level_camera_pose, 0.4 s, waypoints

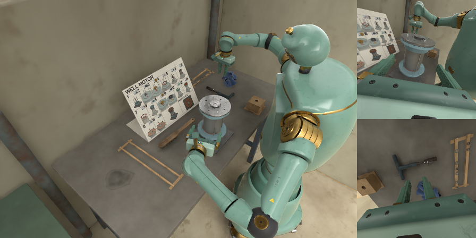R 257 800 1201, 0 100 0, -73 0 69, 30. L 112 755 683, 33 14 93, 94 0 -33, 108. Base. Camera 952, -1 70 71, 100 1 0
R564700550500600500427500569030 L528689421533514593594500467108 B500500500

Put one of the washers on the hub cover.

B493462534
